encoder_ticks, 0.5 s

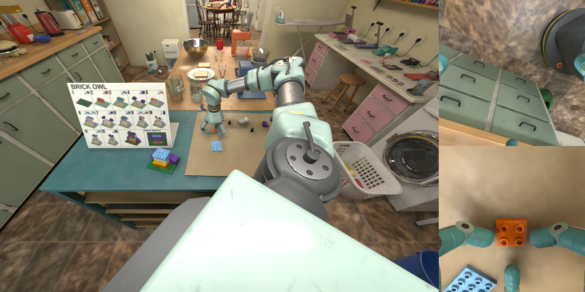R joints 94 74 -117 94 -113 79 -54, 420 -503 878, 0 0 -100, -62 -79 0, 43, tips 0 -30 133, 25 15 133, -26 15 132. L joints 104 80 -85 117 -128 133 -101, 359 428 1095, 0 0 -100, 0 -100 0, 142, tips 0 82 147, 71 -41 147, -71 -41 147. Torso joints 404. Base. Head -54 50. Camera 70 -62 1435, 38 -52 -77, -81 -59 0
3120,2894,717,3121,762,2946,1430,43,0,-30,133,25,15,133,-26,15,132,3231,2960,1080,3382,588,3566,904,142,0,82,147,71,-41,147,-71,-41,147,404,0,0,2048,1435,2617

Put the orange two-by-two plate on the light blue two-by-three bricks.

3104,2887,718,3112,767,2929,1434,43,0,-30,133,26,15,133,-25,15,132,3231,2960,1080,3382,588,3566,904,142,0,82,147,71,-41,147,-71,-41,147,404,0,0,2048,1435,2617
